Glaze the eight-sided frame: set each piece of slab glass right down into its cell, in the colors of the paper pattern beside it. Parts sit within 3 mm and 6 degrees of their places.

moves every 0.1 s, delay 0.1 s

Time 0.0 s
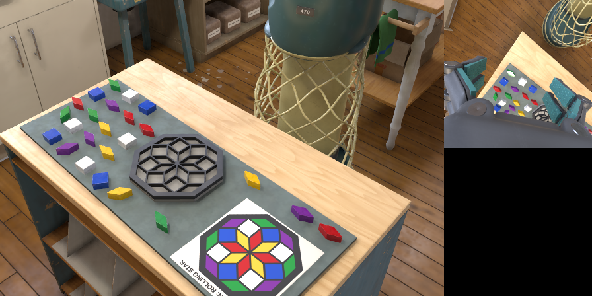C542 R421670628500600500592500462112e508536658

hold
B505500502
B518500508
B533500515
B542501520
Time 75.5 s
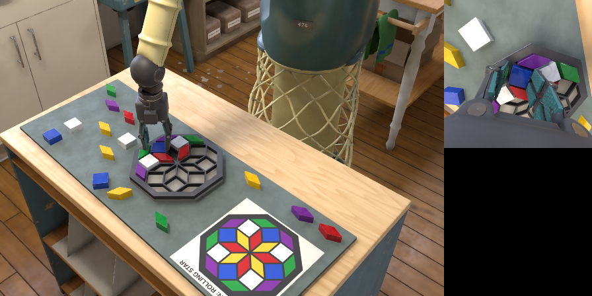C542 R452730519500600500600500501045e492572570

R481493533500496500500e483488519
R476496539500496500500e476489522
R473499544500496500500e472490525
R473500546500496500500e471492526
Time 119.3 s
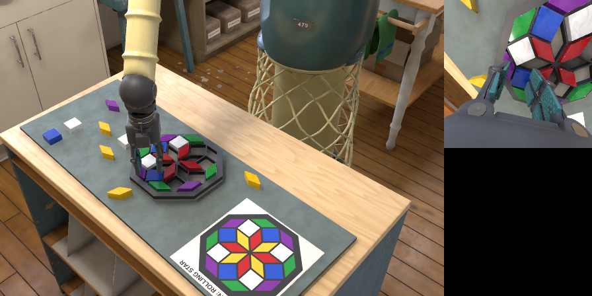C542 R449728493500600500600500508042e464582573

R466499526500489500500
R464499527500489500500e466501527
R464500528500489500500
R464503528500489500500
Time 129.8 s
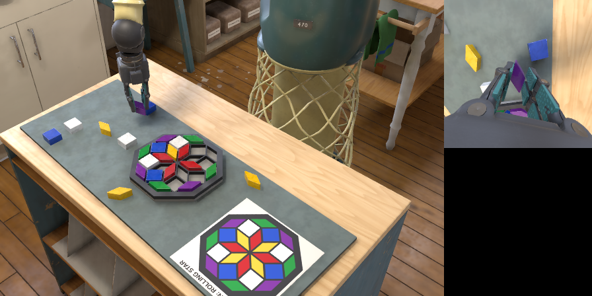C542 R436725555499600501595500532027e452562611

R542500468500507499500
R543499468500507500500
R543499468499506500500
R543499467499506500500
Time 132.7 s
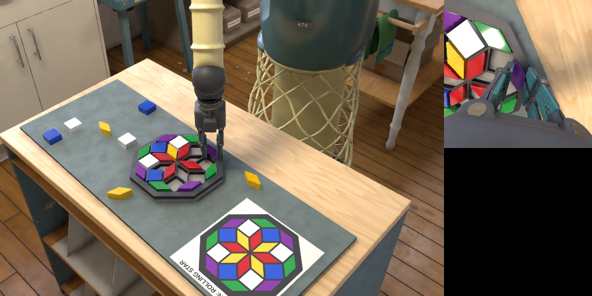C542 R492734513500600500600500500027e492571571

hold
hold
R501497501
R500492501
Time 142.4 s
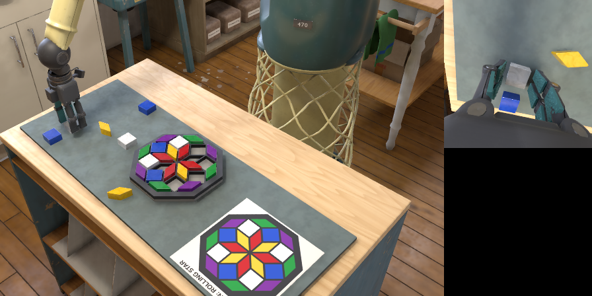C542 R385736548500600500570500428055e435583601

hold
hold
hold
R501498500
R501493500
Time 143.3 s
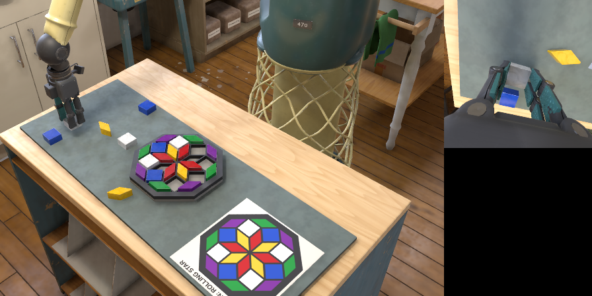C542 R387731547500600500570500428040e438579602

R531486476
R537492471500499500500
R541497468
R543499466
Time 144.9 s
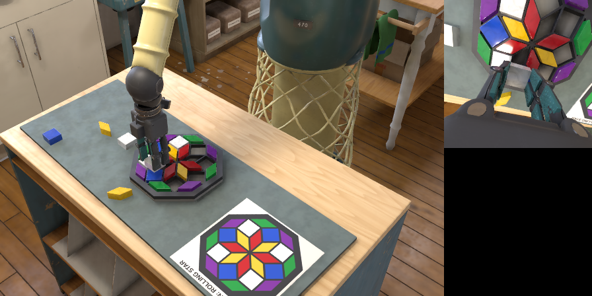C542 R457725492500600500570500429040e487577566

R524503482
R512501491
hold
R500499500
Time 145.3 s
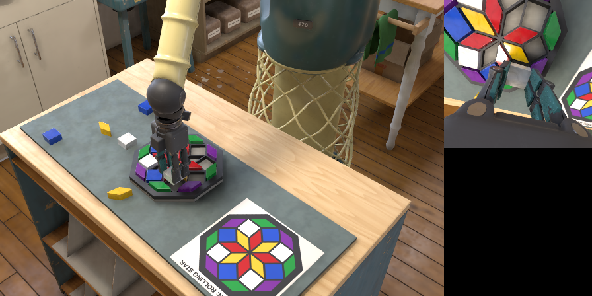C542 R468726484500600500571500429040e494580561

hold
R500500500
R500505500
R499509500
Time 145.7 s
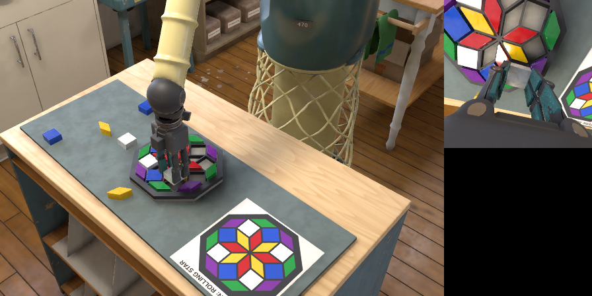C542 R468726484500600500571500429040e493580561

R499511500
R500509500
R501507500
R501505500
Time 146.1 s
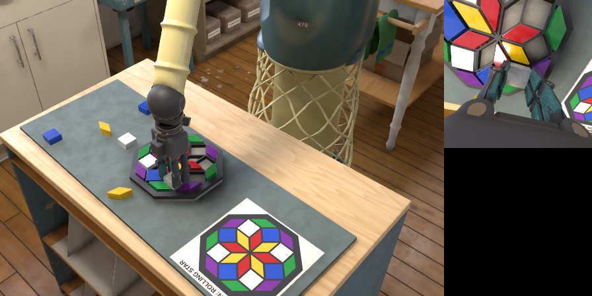C542 R468730484500600500571500429040e493583559

R500503500
hold
hold
hold
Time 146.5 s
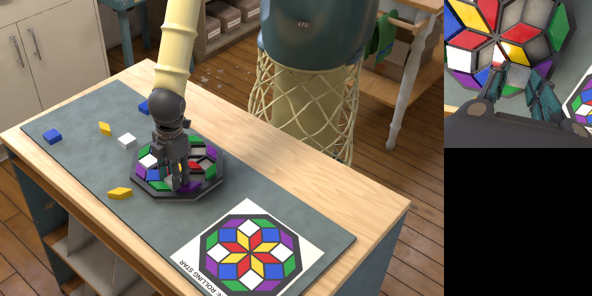C542 R468732484500600500571500429040e492584559

R500500500500500500515
R500500500500500500508
hold
hold
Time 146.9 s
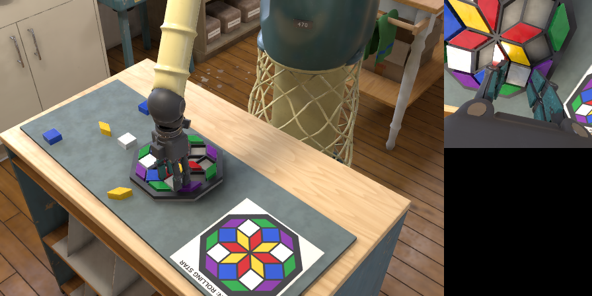C542 R468732484500600500571500429048e492584559

R497495499500501500500
R490489498500502500500
R481487497500504500494
R473490496500505500500
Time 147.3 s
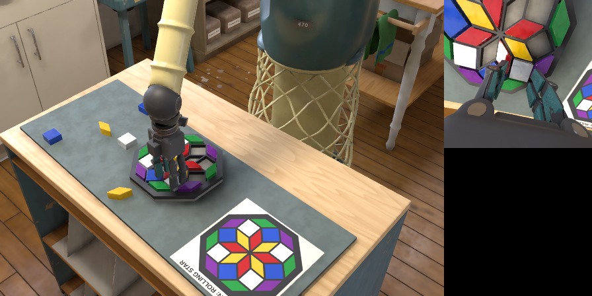C542 R466730483500600500569500428048e492583559

R466495494500505500500
R460499493500506500500
R456502493500506500500
R456504493500506500500
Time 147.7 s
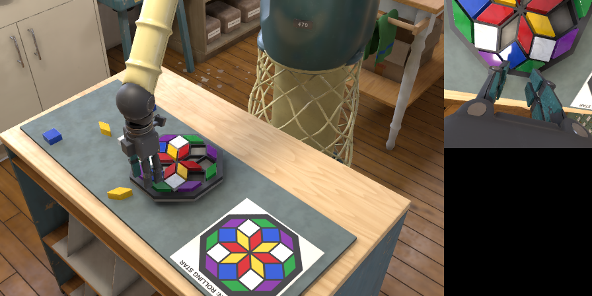C542 R449727480500600500562500422042e484585560

R461506493500506501500
R470506494500505501500
R482504497500503500500
R493501499
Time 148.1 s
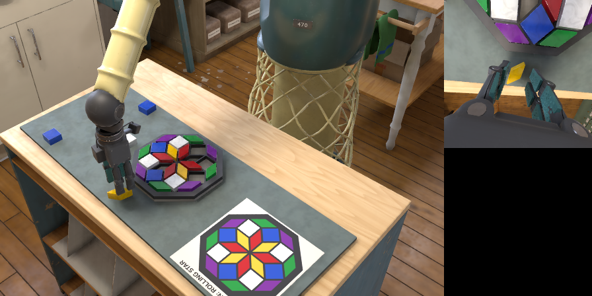C542 R433730477500600501556500417042e476593558

hold
R501500500
hold
R500504500
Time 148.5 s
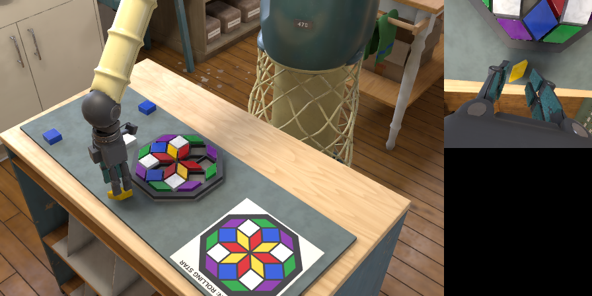C542 R432730477501600500556500417042e474594558

R500511500500501500500
R501514500
R501512500
R501508500
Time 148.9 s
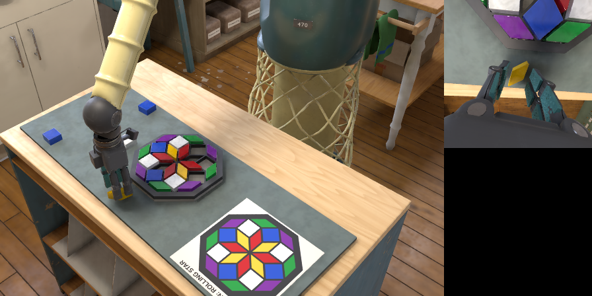C542 R432734477501600500555500416042e474596556

R500504500
R500502500
hold
R501499500500500501478
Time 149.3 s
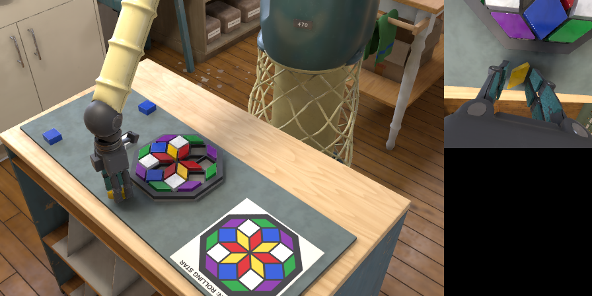C542 R432736477501600500555500416042e473598556

hold
hold
R500500500
R500499500
R500493500
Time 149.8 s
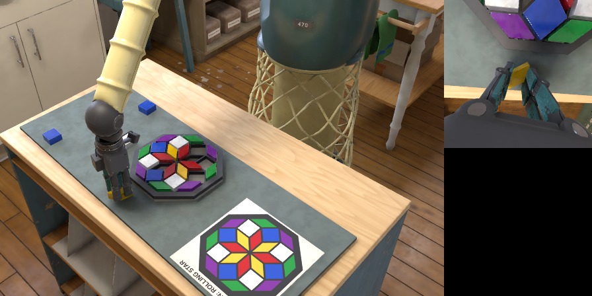C542 R432736477500600500555500416027e474598555

R501486501
R506479505500498500500
R512476510500497500500
R518478514500496500500
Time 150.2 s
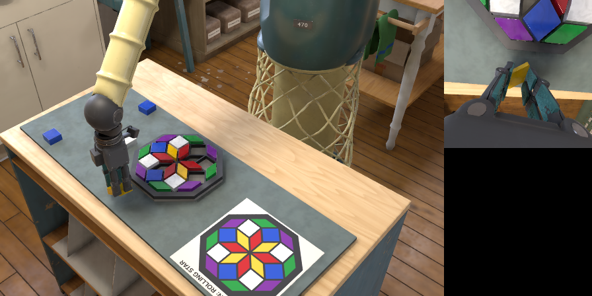C542 R433731478500600500556500417027e475594557

R523485519500494499500
R528493523500493499500
R531498526501494500500
R533500528501494500500
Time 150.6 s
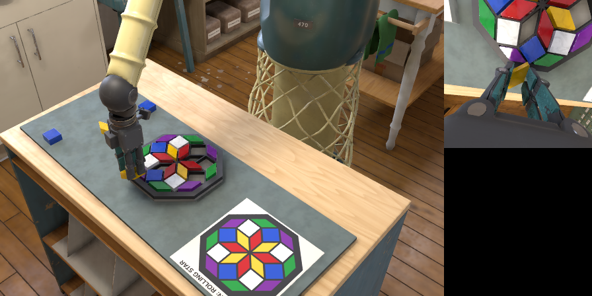C542 R443724486500600499562499422027e480583564

R532501526501494500500
R526502522500494500500
R518502515500495499500
R509501508
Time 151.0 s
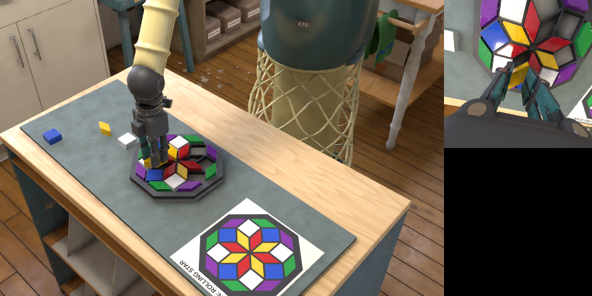C542 R456725497499600500569500428027e486575568

R503500502
hold
hold
R499505500
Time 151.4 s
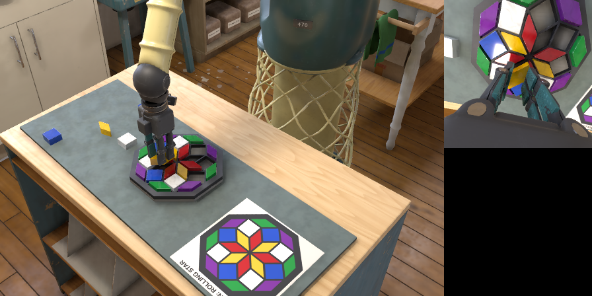C542 R458726499500600500571500429027e486574569

R499510500500501500500
R500512499
R500510499
R500507500
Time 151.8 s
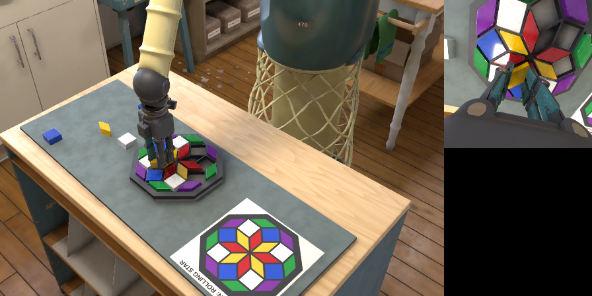C542 R458729499501600500570500429027e485576567

R500505501
R500503500
hold
R501499500
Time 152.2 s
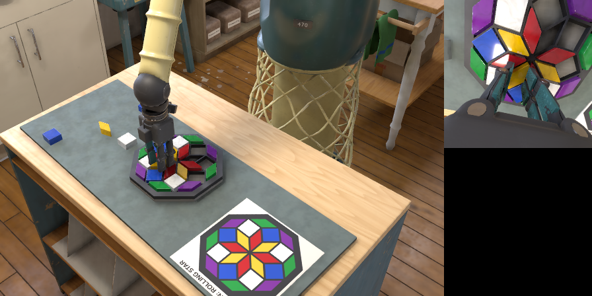C542 R458732499501600500570500429027e485578566

hold
hold
hold
R500500500500500501515
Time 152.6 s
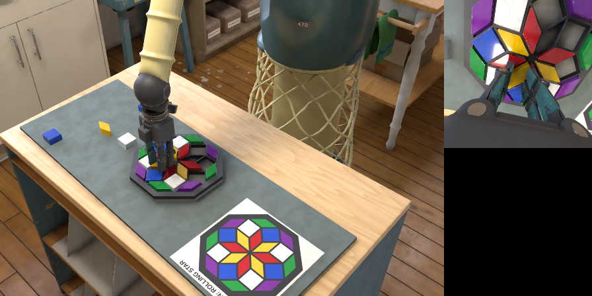C542 R458732499501600500570500429027e485578566

R500500500500500501508
hold
hold
R497496504
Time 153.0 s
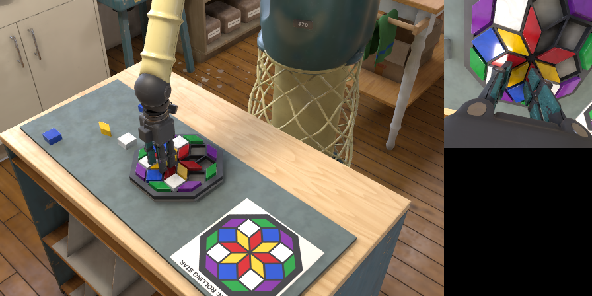C542 R458732499500600500570500429035e485578566

R492489509
R486486517500500499520
R479491524
R472496530500499500500
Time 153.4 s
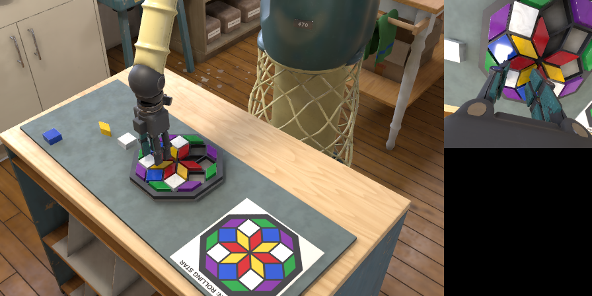C542 R455728503500600500570500429041e483575570

R467499535
R466501538
R465503539
R469505535
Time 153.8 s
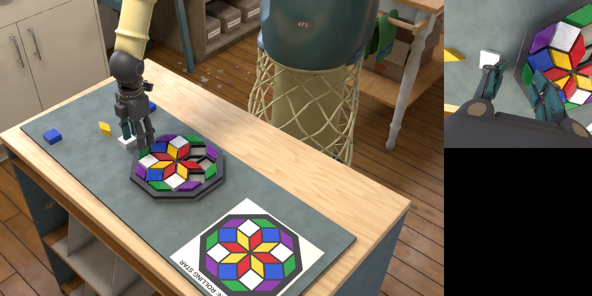C542 R439728520500600499571499429055e472571579

R476506526
R485505516501499501500
hold
hold
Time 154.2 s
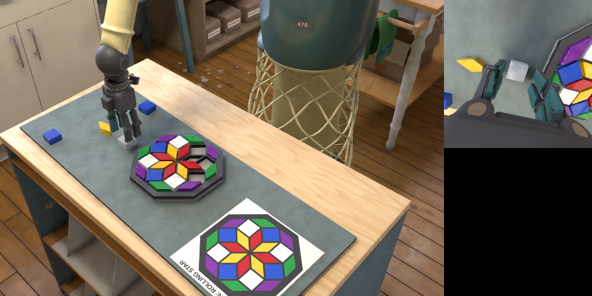C542 R429730530500600500571500430055e463571585

R501499500500500500500
R500500500
R500500500
R501504500
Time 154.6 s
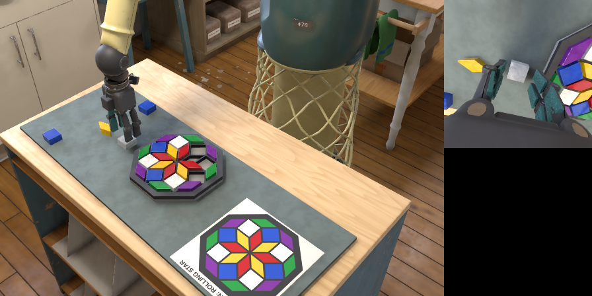C542 R429730530500600500571500430055e463571585

R501510500
R500513500
R499512500
R500509501
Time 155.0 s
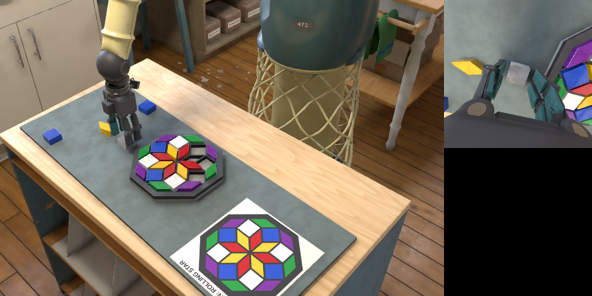C542 R429734530500600500571500430055e462574583

R501504501
R501501500
hold
R500500500500499500479
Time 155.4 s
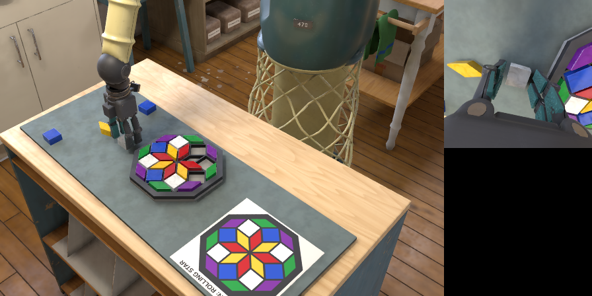C542 R429736530500600500571500430055e461575582

hold
hold
hold
hold
hold
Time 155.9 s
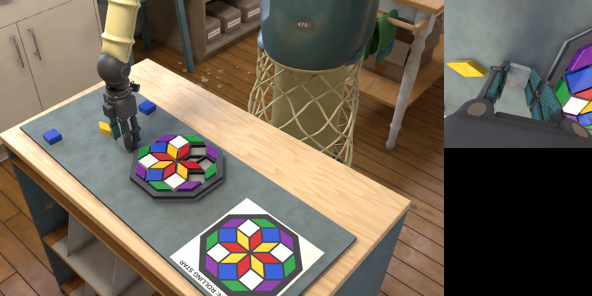C542 R429737530500600500572500431040e461575582

R501496500
R501489500
R504482498
R511476495
R521477491
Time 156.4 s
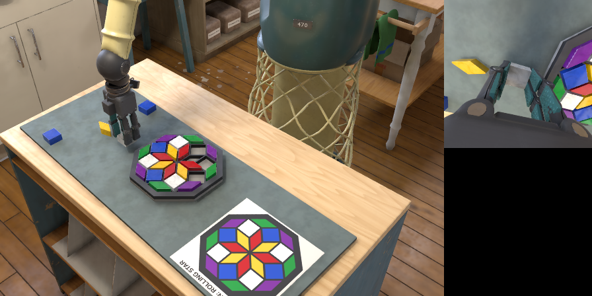C542 R430732530500600500572500431040e463573584

R530482486e523488499
R537490483500501500500e525493493
R542495480e529496488
R546498479e530498485
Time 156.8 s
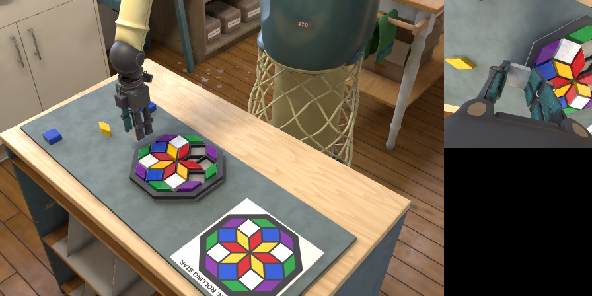C542 R440725525500600500572500430040e473567583

R548499478e531500485
R547500478e531501486
R547500478e531502487
R547500479e530502487
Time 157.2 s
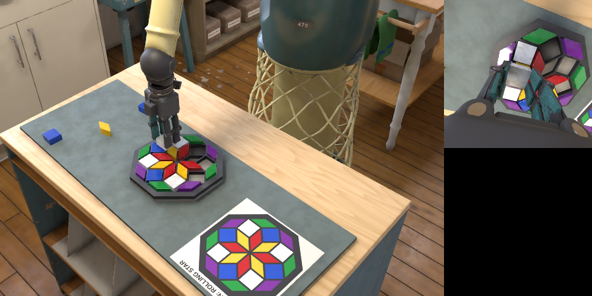C542 R463725515500600500571500430040e488567576

R547501479e530503487
R541501481
R532502485
R519502491500501499500
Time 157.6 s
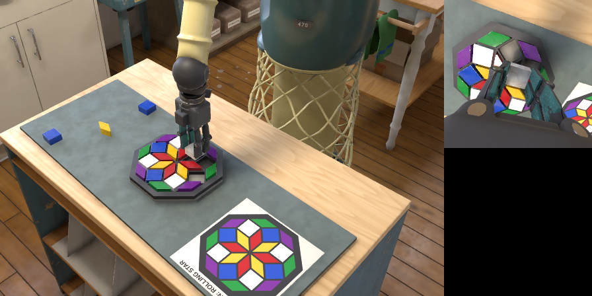C542 R483725506500600500571500430040e502568570

R507501497
R501500500
hold
hold
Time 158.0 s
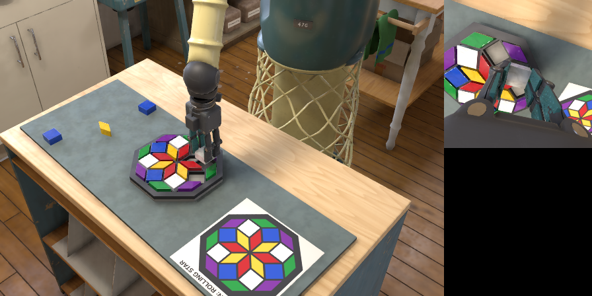C542 R488726503500600500571500429040e505569569

R500504500
R500509500
R499511500
R499510500
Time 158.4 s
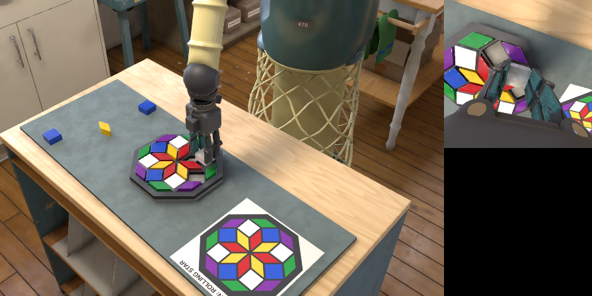C542 R488728503500600500571500429040e505570568

R500508500
R501506500
hold
hold
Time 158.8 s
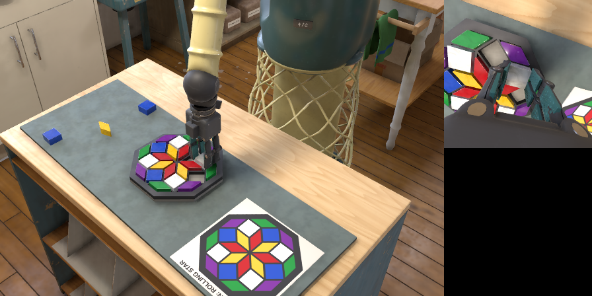C542 R488732503501600500571500429040e504573565

hold
R500500501500500500515
R500500500500500500508
hold
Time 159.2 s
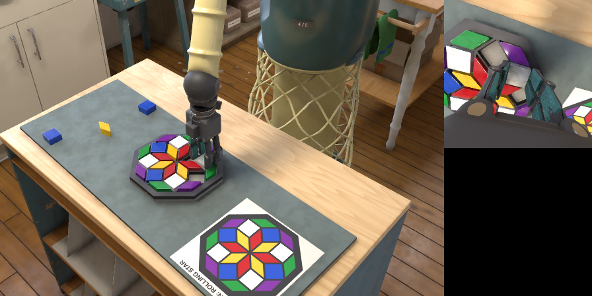C542 R488732503500600500571500429050e504573565

hold
R498496504
R494489510
R488486518500499500507
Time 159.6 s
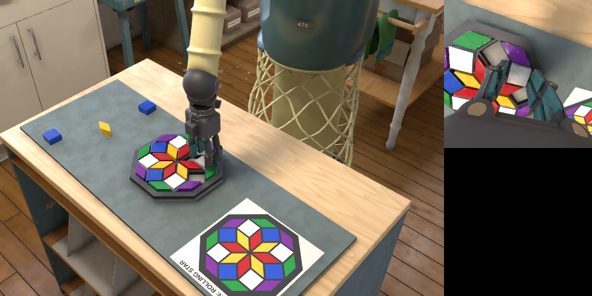C542 R487731504500600500571500429048e504572566

R482491525
R478496531500499500500
R474499536500499500500
R472500539500498500500
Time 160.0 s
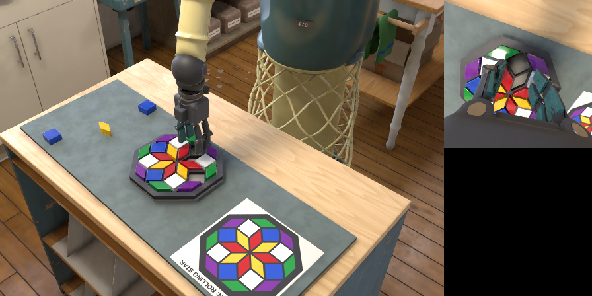C542 R478728516501600500572499430055e498567573

R472499540
R472500541501499501500
R472500540501499501500
R472500540
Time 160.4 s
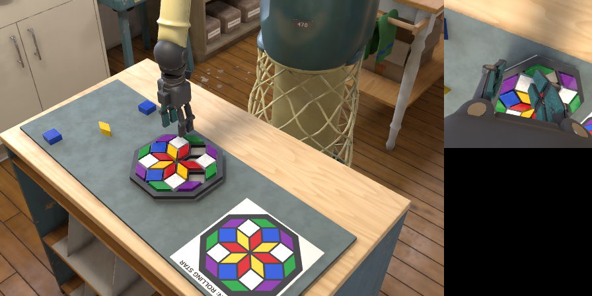C542 R466728534500600500573500432055e487562582

R472499540500499500500
R472499540500498500500
R472500540
R472501539501499501500
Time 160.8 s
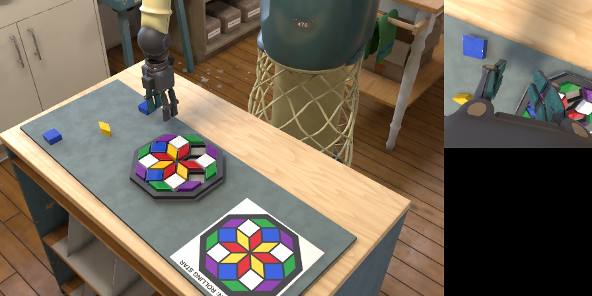C542 R453727552501600499575499434055e475559593

R472503540501499501500
R475505535
R481506527501499500500
R488505516
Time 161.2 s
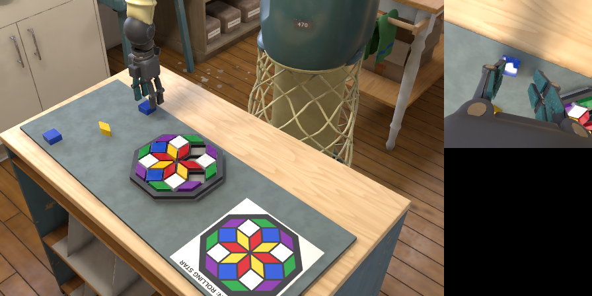C542 R441729568501600499576499435055e465559603

R496502506
R500500501
R501499500500500501500
hold
